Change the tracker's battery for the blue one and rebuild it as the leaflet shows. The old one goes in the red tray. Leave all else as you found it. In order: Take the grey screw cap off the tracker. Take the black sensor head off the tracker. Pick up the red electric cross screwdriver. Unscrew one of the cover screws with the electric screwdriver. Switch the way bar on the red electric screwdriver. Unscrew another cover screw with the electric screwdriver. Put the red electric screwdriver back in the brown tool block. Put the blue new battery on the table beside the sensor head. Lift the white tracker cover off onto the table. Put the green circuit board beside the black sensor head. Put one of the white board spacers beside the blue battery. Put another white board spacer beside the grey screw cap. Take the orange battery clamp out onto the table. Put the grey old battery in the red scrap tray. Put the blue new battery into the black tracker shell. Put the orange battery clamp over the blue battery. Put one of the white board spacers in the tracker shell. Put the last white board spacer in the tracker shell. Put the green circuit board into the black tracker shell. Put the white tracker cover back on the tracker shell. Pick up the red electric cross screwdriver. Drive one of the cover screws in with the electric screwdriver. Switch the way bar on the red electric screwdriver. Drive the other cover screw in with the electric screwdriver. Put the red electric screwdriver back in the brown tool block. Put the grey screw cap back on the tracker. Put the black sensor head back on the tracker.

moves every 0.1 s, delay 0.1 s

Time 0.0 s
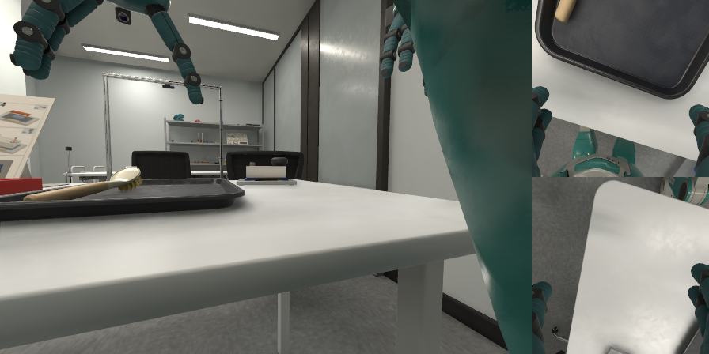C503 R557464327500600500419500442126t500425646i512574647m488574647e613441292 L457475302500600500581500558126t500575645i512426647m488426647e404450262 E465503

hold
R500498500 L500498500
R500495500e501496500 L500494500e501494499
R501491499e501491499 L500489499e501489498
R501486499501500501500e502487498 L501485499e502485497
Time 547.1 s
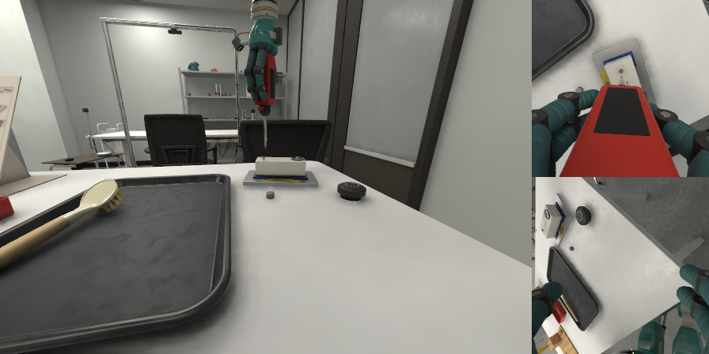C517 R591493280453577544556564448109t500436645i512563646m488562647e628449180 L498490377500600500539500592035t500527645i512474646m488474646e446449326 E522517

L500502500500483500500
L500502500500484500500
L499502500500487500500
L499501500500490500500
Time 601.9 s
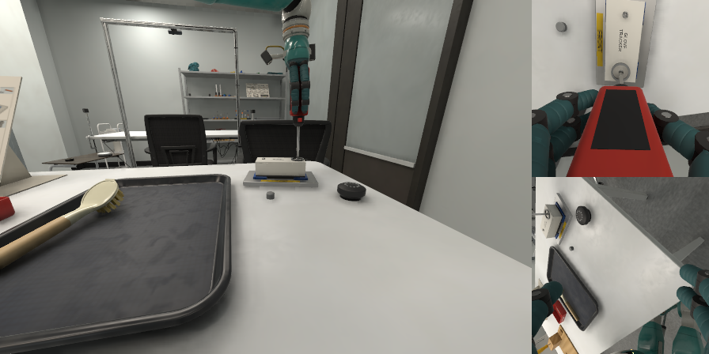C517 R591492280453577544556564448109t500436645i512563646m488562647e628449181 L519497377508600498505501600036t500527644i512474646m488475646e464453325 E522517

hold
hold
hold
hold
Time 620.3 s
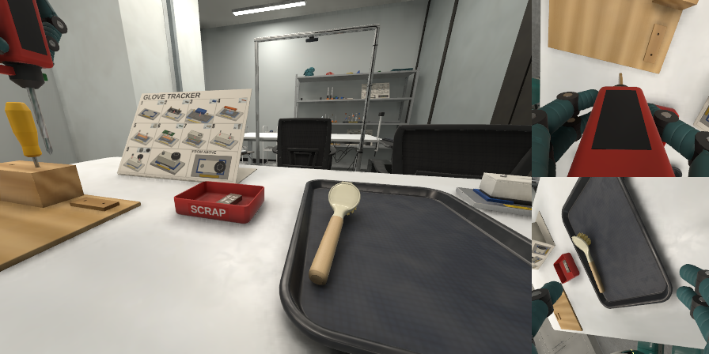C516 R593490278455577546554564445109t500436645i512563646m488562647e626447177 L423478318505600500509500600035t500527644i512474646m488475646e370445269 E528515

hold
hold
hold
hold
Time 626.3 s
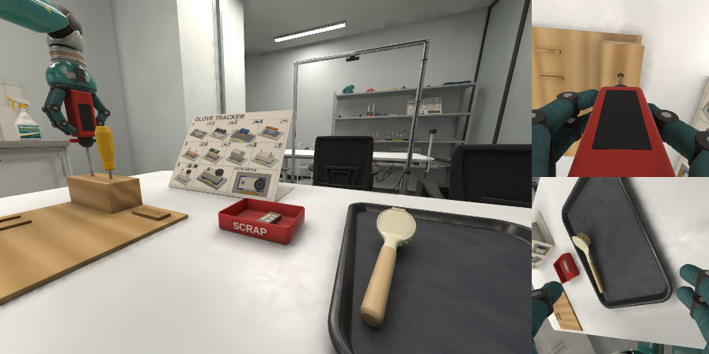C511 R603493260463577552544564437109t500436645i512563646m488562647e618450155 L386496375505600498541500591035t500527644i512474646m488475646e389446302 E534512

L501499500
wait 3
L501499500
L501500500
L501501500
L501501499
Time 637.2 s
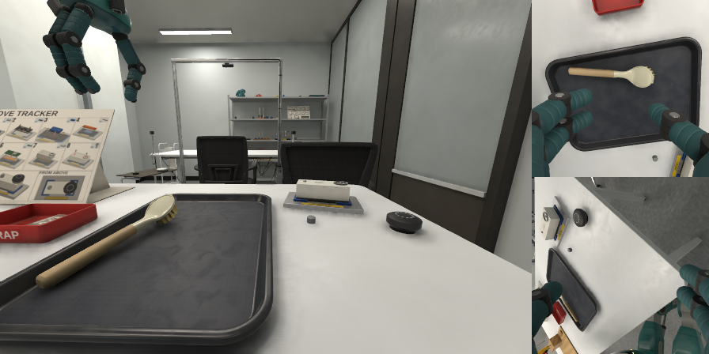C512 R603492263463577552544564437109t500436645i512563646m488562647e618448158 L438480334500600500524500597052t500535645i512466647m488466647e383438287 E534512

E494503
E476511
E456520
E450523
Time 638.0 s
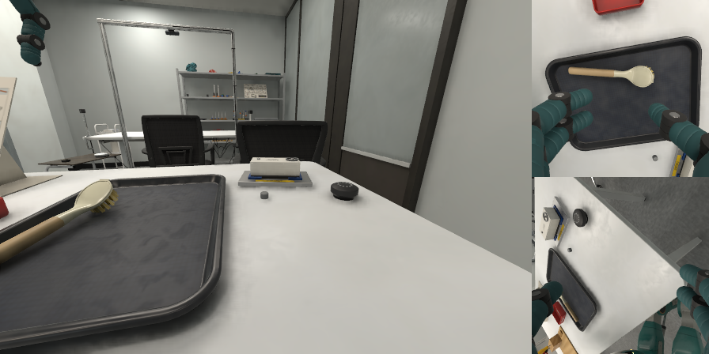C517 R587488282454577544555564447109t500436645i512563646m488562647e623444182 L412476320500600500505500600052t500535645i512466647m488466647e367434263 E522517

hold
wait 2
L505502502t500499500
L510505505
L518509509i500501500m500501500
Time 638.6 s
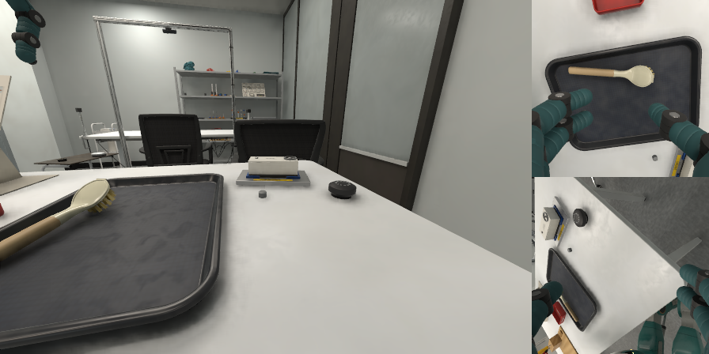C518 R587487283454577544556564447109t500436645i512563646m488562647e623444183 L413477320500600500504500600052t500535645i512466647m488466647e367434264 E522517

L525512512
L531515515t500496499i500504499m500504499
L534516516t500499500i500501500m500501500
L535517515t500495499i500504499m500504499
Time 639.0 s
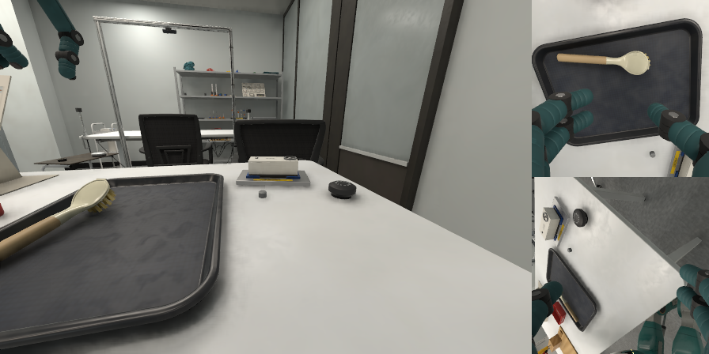C518 R587488283454577544556564447109t500436645i512563646m488562647e623444183 L424482325499600500504500600048t500533645i512468646m488468646e370436279 E522517

L535517515t500500501i500500501m500500501
L534516516500501499500t500497500i500503500m500503500
L535517517t500500501i500500501m500500501
L535517517
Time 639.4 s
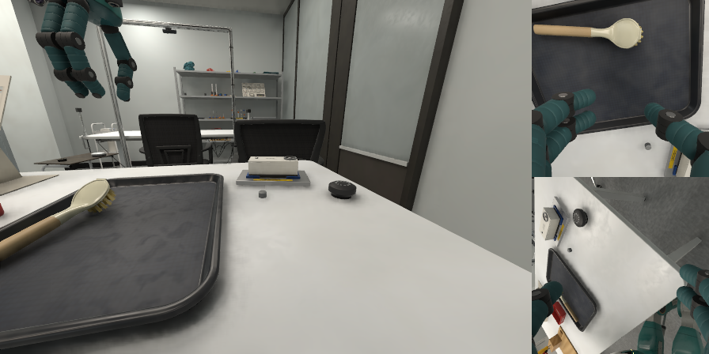C518 R587487283454577544556564447109t500436645i512563646m488562647e623444183 L439490332500600499504501600044t500531645i512470647m488470647e377443297 E522517

L534517516i500501500m500501500
L534517516i500501500m500501500e526516533
L535517517t500499500
L535517517
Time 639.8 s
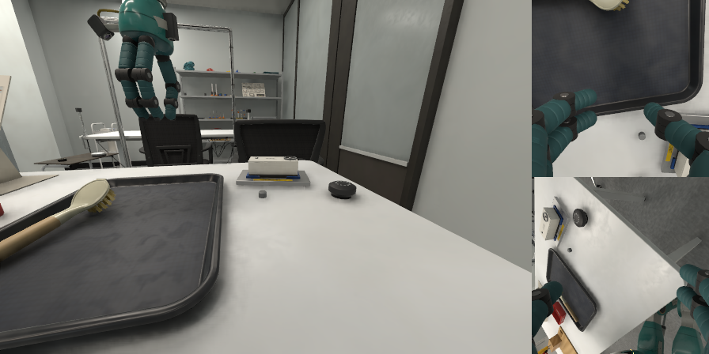C518 R587487283454577544556564447109t500436645i512563646m488562647e623444183 L455497339500600499505501600044t500531646i512470647m488470647e389451312 E522517

L534518516t500498500i500501500m500501500
L533519514t500499500
L533521512t500498500
L533522511t500499500i500501500m500501500
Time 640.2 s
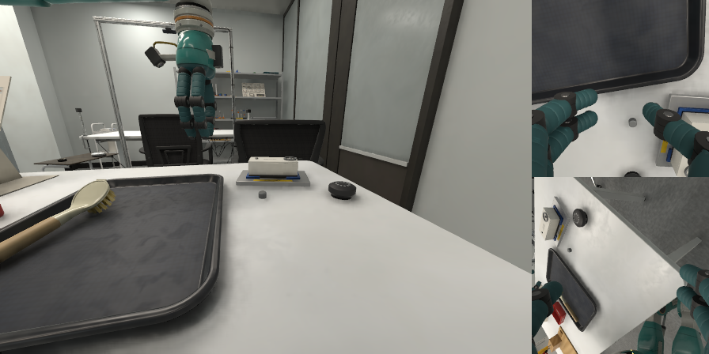C518 R587488283454577544556564447109t500436645i512563646m488562647e623444183 L469506345500600499505501600042t500530646i512471647m488471647e402459322 E522517

L534523510t500498500
L533524510501501500500t500499500i500502500m500502500
L531525510t500498500i500501500m500501500
L527525509t500500499i500502500m500502500e525511508
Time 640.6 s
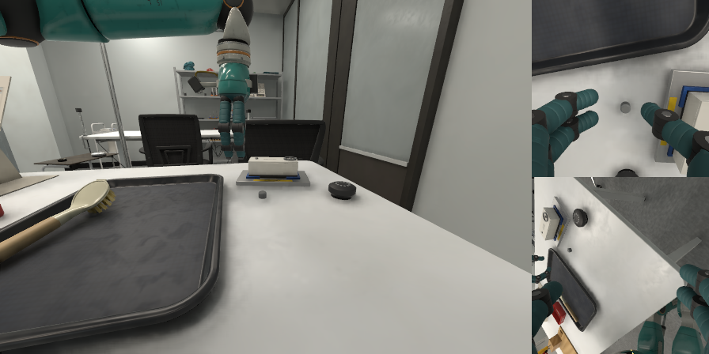C518 R587488283454577544556564447109t500436645i512563646m488562647e623444183 L484516350499600500505500600039t500528646i512472647m488472647e415466328 E522517

L522526508t500499500
L514524505
L506522501t500499500
L502515500i500501500m500501500
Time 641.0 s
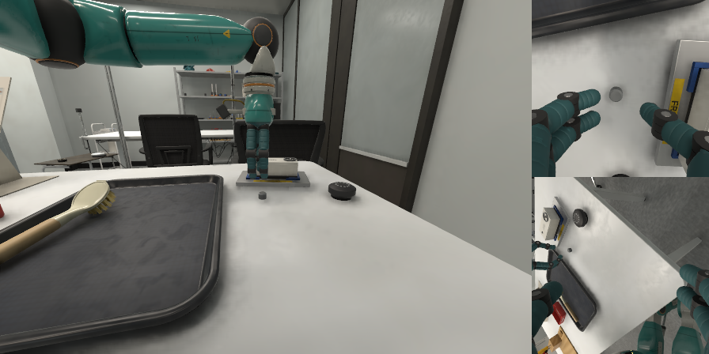C518 R587488283454577544556564447109t500436645i512563646m488562647e623444183 L492527353499600500505500600036t500527646i512474647m488474647e421471329 E522517

L501509500
L500504500m500501500
hold
L500500500
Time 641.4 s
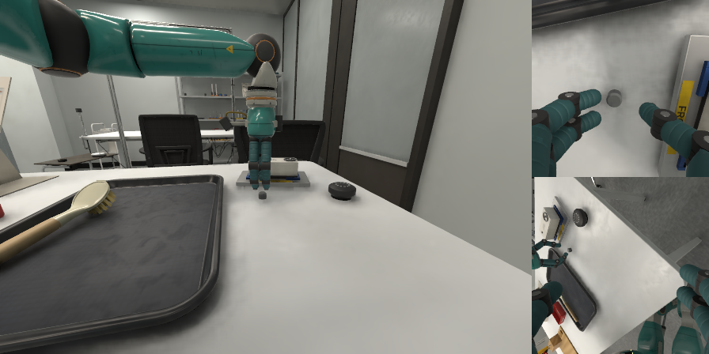C518 R587488283453577544556564447109t500436645i512563646m488562647e623444183 L493531352500600500505500600035t500526646i512474647m488474647e421473329 E522517

hold
Lt500499500i500501500m500501500
L500501499
L501503499
L501504499t500496499i500504499m500504499
L501505498t500499500i500501500m500501500
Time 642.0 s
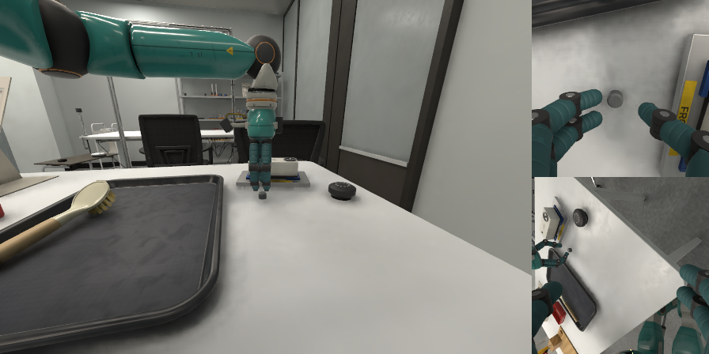C518 R587488283454577544556564447109t500436645i512563646m488562647e623444183 L493532352500600500505500600032t500525645i512476647m488476647e422473329 E522517

L501505498t500499500i500501500m500501500
L501506499
L501506499
L500506500
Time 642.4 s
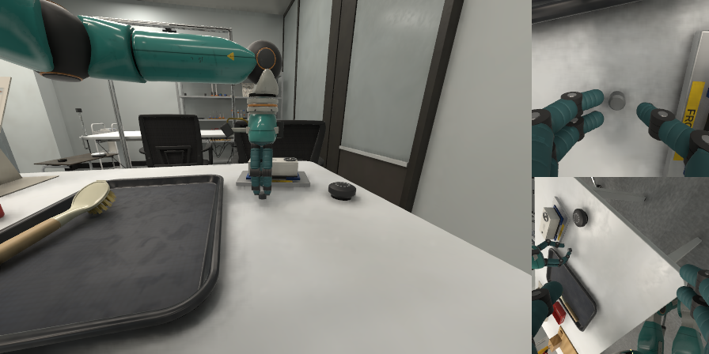C518 R587488283454577544556564447109t500436645i512563646m488562647e623444183 L493534352500600500505500600030t500524645i512477647m488477646e422474329 E522517

L500505500t500496499i500503499m500503499
L500505500t500498500i500502500m500502500
L500505499t500494499i500505499m500504499
Lt500501501i500501501m500500501
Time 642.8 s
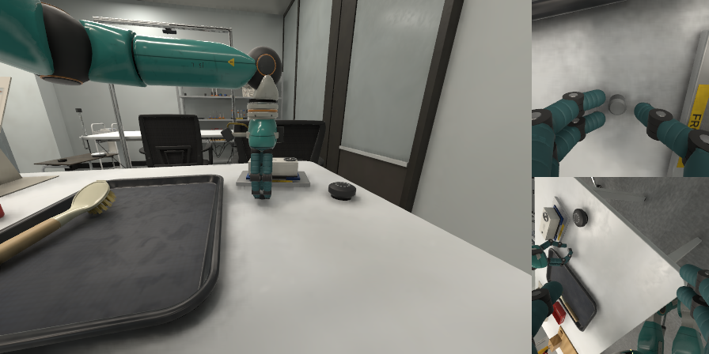C518 R587488283454577544556564447109t500436645i512563646m488562647e623444183 L493536352500600500505500600025t500521645i512479646m488479646e422475329 E522517

L501501500
hold
L500500500t500501500
hold
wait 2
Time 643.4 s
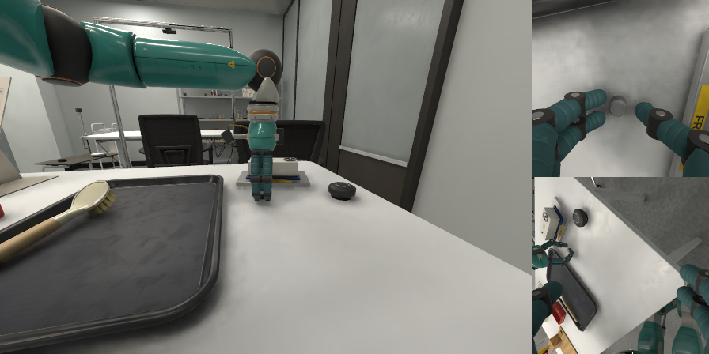C518 R587488283454577544556564447109t500436645i512563646m488562647e623444183 L493537351500600500505500600027t500522646i512479647m488478647e422476329 E522517

Lt500495500i500506500m500506500
hold
Lt500495500i500506500m500506500
Lt500495500i500506500m500506500
Lt500495500i500506500m500506500
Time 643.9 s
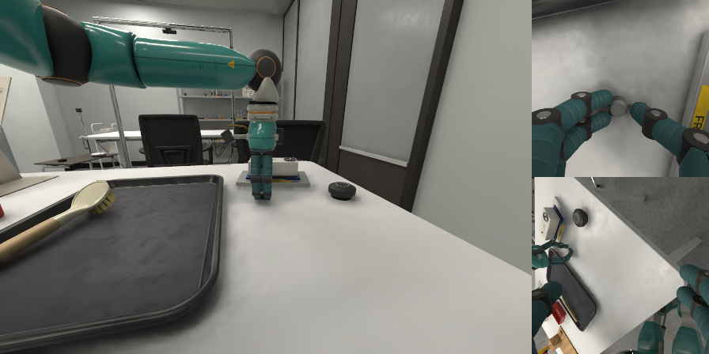C518 R587488283454577544556564447109t500436645i512563646m488562647e623444183 L493537351500600500505500600014t500517646i512486647m488485647e422476329 E522517

Lt500495500i500506499m500506499
Lt500500499i500502499m500507499
Lt500497499i500504499m500503499
Lt500493497i500506498m500504498
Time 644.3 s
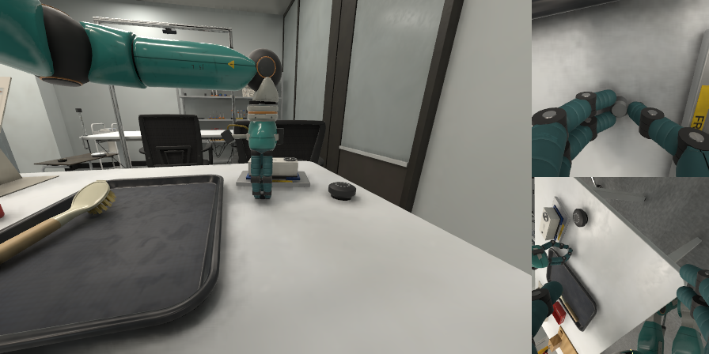C518 R587488283454577544556564447109t500436645i512563646m488562647e623444183 L493537351500600500505500600010t500516646i512488647m488489647e422476329 E522517

Lt500494498i500504499m500501499
Lm500502499
hold
hold
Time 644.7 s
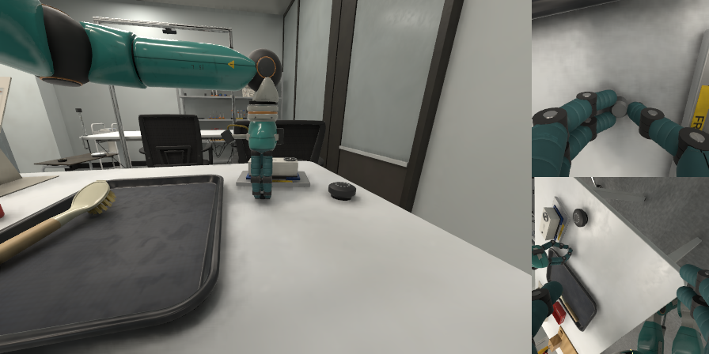C518 R587488283454577544556564447109t500436645i512563646m488562647e623444183 L493537351500600500505500600009t500515646i512489647m488489647e422476329 E522517

hold
L500498500i500504498m500503499
L500496500
L500493500t500494498
L500491500
L500490500
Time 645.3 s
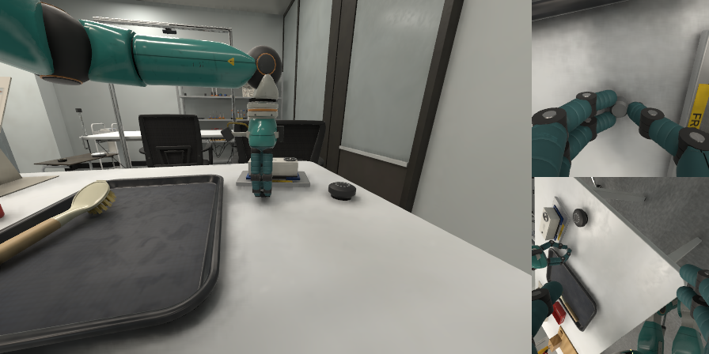C518 R587488283454577544556564447109t500436645i512563646m488562647e623444183 L493535351500600500505500600009t500515646i512488647m488489647e422474329 E522517

L500490500
L500493500i500505498m500504498
hold
hold
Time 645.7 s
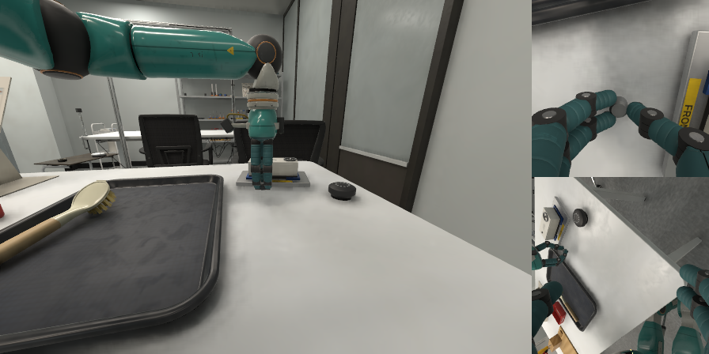C518 R587488283454577544556564447109t500436645i512563646m488562647e623444183 L493531351500600500505500600009t500515646i512488647m488489647e422473329 E522517

hold
hold
L500496501
L500491502
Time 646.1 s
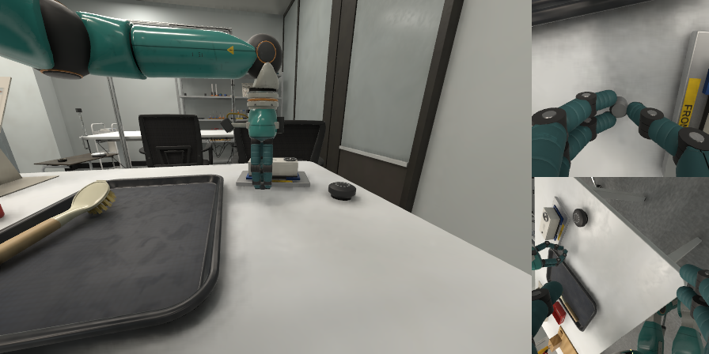C518 R587488283454577544556564447109t500436645i512563646m488562647e623444183 L493531351500600500505500600009t500515646i512488647m488489646e422473329 E522517

L499484503
L498480503
L498476505
L498476508
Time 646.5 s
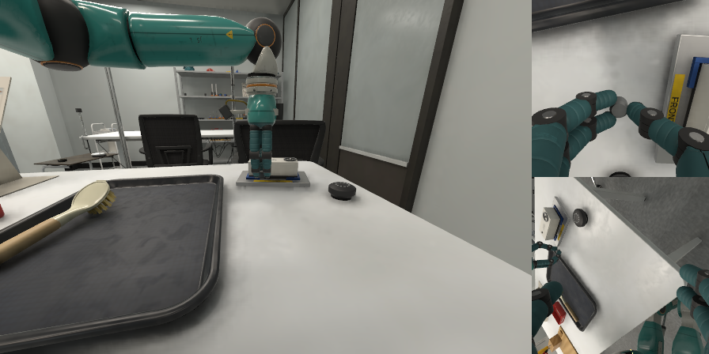C518 R587488283454577544556564447109t500436645i512563646m488562647e623444183 L493522353500600500505500600009t500515646i512489647m488489646e422469330 E522517

L498481514
L498485519
L497490524
L496493527
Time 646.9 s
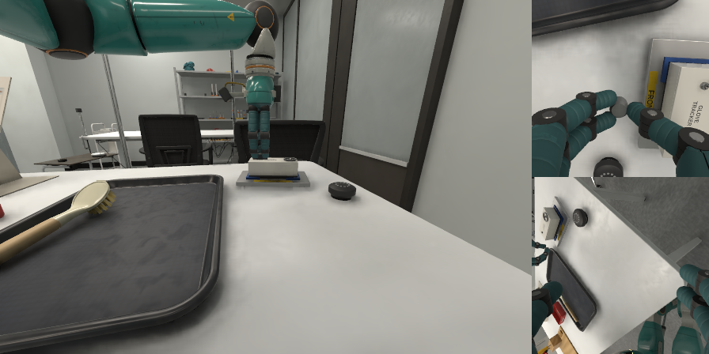C518 R587488283454577544556564447109t500436645i512563646m488562647e623444183 L492515361500600500505500600009t500515646i512489647m488489646e424466330 E522517

L495496528
L495497528
L496498528
L495500527
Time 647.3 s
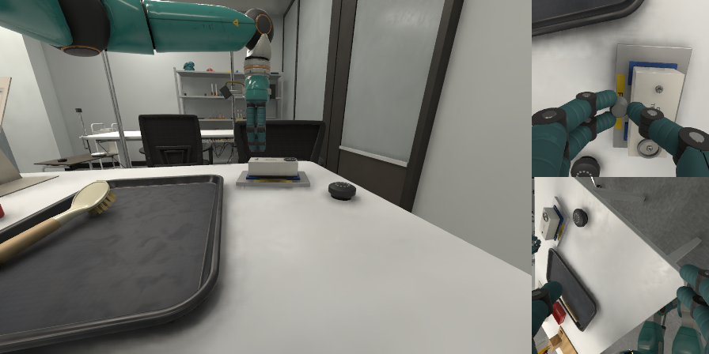C518 R587488283454577544556564447109t500436645i512563646m488562647e623444183 L490514373500600499505501600009t500515646i512489647m488489646e429465331 E522517

L496502524
L498502519m500503499
L500501512
L500501507
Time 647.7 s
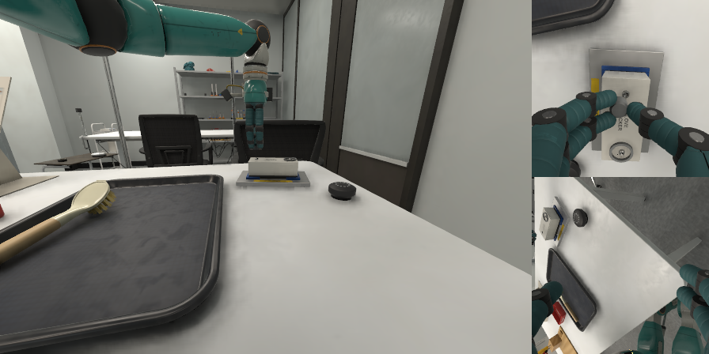C518 R587488283454577544556564447109t500436645i512563646m488562647e623444183 L489514381500600500505500600009t500515646i512489647m488489646e434465332 E522517

hold
L500500501
hold
hold
L501502500
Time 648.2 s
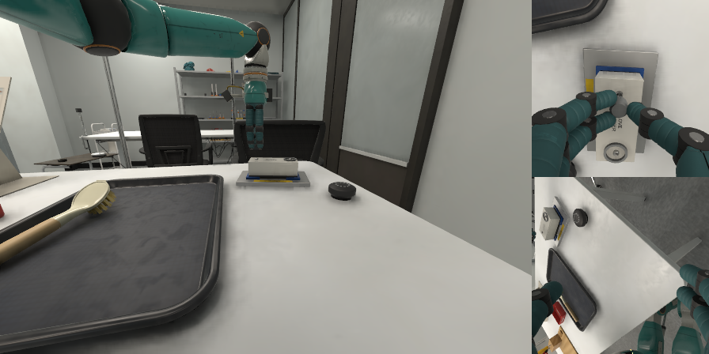C518 R587488283454577544556564447109t500436645i512563646m488562647e623444183 L489515382500600500505500600009t500515646i512489647m488489647e434465332 E522517

L500505500
L500507500t500493497
L500507500
L501507500
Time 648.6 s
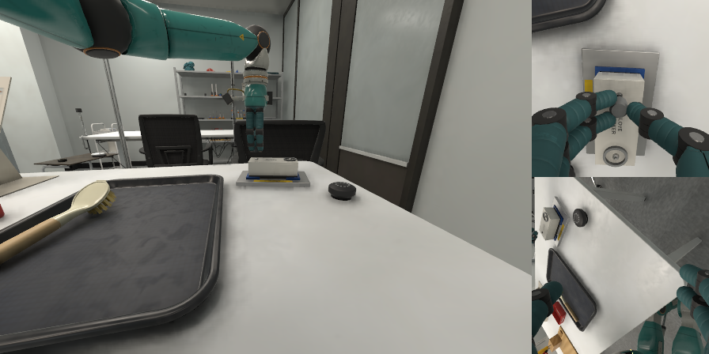C518 R587488283454577544556564447109t500436645i512563646m488562647e623444183 L489517382500600500505500600009t500514645i512488647m488488647e434466332 E522517

L501507501
L500506500
L500506500
L500504500
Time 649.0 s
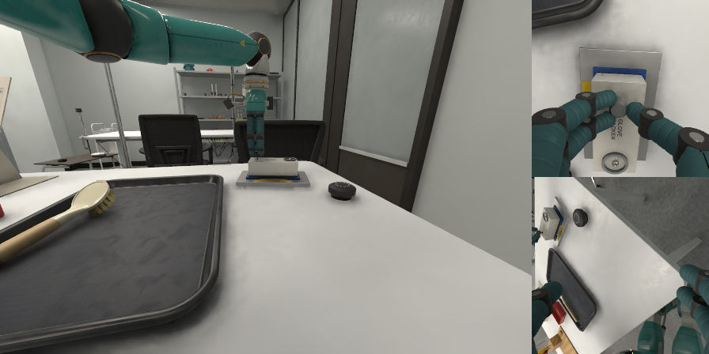C518 R587488283454577544556564447109t500436645i512563646m488562647e623444183 L489520382500600500505500600009t500514645i512488647m488488647e435467332 E522517

hold
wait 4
L499500500
hold
L499501500
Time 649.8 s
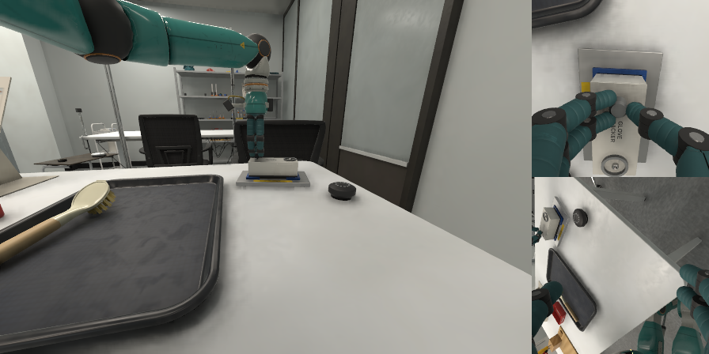C518 R587488283454577544556564447109t500436645i512563646m488562647e623444183 L489520382500600500505500600009t500514645i512488647m488488647e434468332 E522517

L500502500
L500502500
L500502500
L500502500
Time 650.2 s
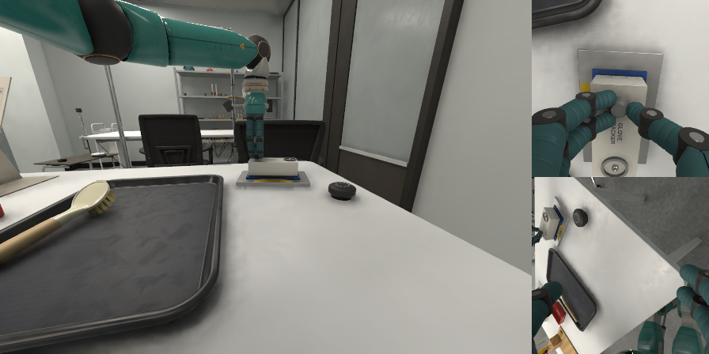C518 R587488283454577544556564447109t500436645i512563646m488562647e623444183 L489521382500600500505500600009t500514645i512488647m488488647e434468332 E522517

hold
L501502500
L500502500
hold
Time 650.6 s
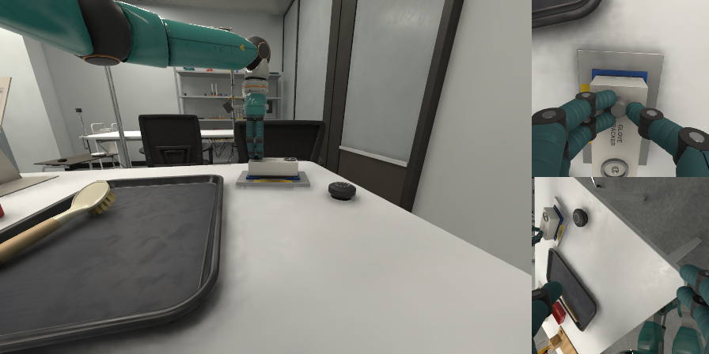C518 R587488283454577544556564447109t500436645i512563646m488562647e623444183 L489522382500600500505500600009t500514645i512488647m488488647e434468332 E522517

L500502500
hold
L500503500
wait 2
Li500506498m500505498
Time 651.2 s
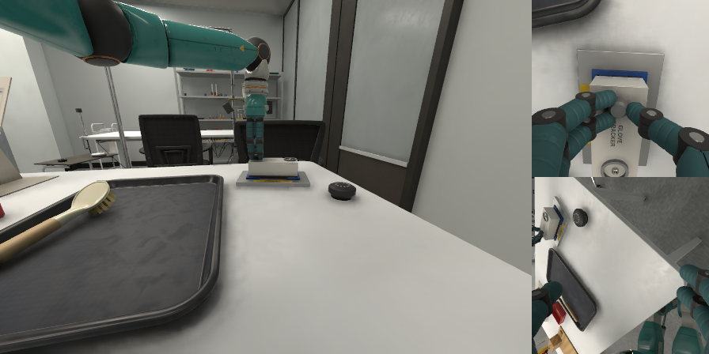C517 R587488283454577544556564447109t500436645i512563646m488562647e623444183 L489522382500600500505500600008t500514645i512488647m488489646e434468332 E522517

Lt500490496i500509497m500508497
Lt500488495i500510496m500509497
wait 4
L500503500
hold
L500504500
hold
L500505500
hold
L500505500
L500506500
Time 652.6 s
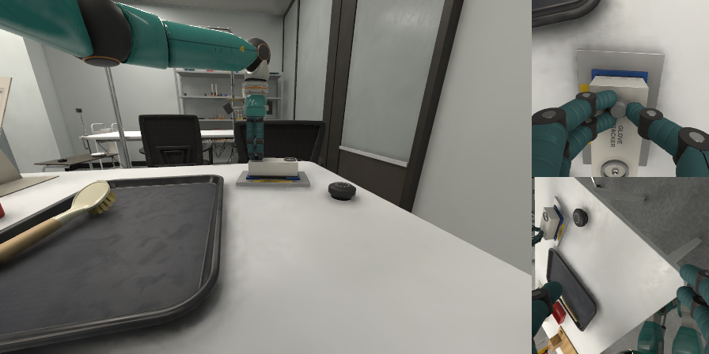C517 R587488283454577544556564447109t500436645i512563646m488562647e623444183 L489522382500600500505500600007t500513645i512489646m488489646e434468332 E522517

hold
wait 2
L500504501
L500503501
L500502500
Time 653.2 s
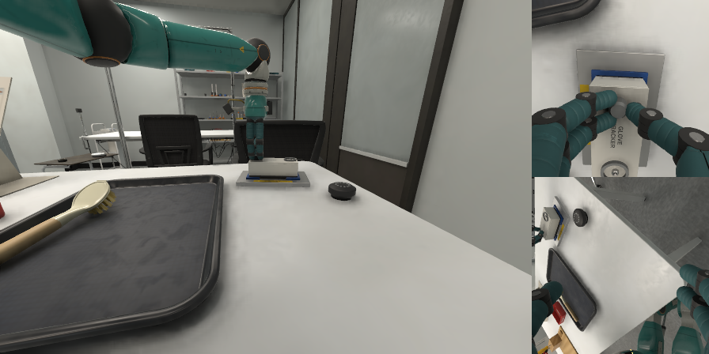C517 R587488283454577544556564447109t500436645i512563646m488562647e623444183 L489522383500600500505500600007t500513645i512489646m488489646e434469332 E522517

L500501500
L500500500
hold
L500500500
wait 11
L500499500
hold
hold
hold
hold
hold
hold
hold
L500500500
